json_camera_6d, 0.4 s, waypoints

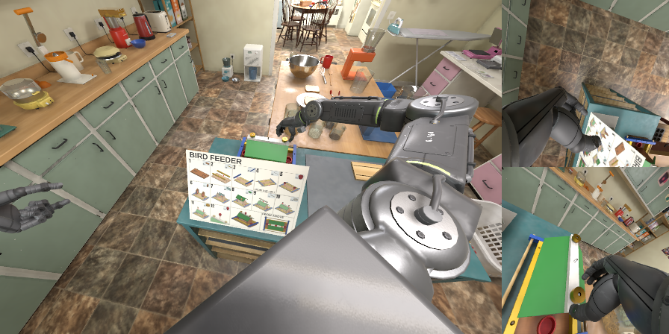R 151 -134 747, 0 62 79, -74 -53 41, 44, tips 13 11 104, 18 68 105, 3 68 105, -11 68 102, -24 69 92. L -425 63 370, 60 -30 74, 32 -76 -57, 25, tips 13 -13 105, 13 -66 106, 6 -37 62, -8 -34 56, -18 -33 50. Base. Head -35 52. Camera 686, 0 -62 -79
{"right": {"position": [0.151, -0.134, 0.747], "rotation": [-0.670, 0.584, -0.458, -0.742, -0.529, 0.411], "gripper": 0.044, "thumb": [0.013, 0.011, 0.104], "index": [0.018, 0.068, 0.105], "middle": [0.003, 0.068, 0.105], "ring": [-0.011, 0.068, 0.102], "little": [-0.024, 0.069, 0.092]}, "left": {"position": [-0.425, 0.063, 0.370], "rotation": [-0.730, -0.582, 0.358, 0.324, -0.756, -0.568], "gripper": 0.025, "thumb": [0.013, -0.013, 0.105], "index": [0.013, -0.066, 0.106], "middle": [0.006, -0.037, 0.062], "ring": [-0.008, -0.034, 0.056], "little": [-0.018, -0.033, 0.050]}, "base": [0.000, 0.000, 0.000], "head": [-0.611, 0.906]}

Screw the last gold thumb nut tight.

{"right": {"position": [0.155, -0.125, 0.756], "rotation": [-0.670, 0.584, -0.458, -0.742, -0.529, 0.411], "gripper": 0.045, "thumb": [0.013, 0.010, 0.104], "index": [0.018, 0.068, 0.105], "middle": [0.004, 0.067, 0.105], "ring": [-0.011, 0.068, 0.102], "little": [-0.024, 0.069, 0.092]}, "left": {"position": [-0.425, 0.063, 0.370], "rotation": [-0.730, -0.582, 0.359, 0.324, -0.757, -0.568], "gripper": 0.025, "thumb": [0.013, -0.013, 0.105], "index": [0.013, -0.066, 0.106], "middle": [0.005, -0.037, 0.062], "ring": [-0.008, -0.034, 0.055], "little": [-0.018, -0.033, 0.050]}, "base": [0.000, 0.000, 0.000], "head": [-0.608, 0.907]}
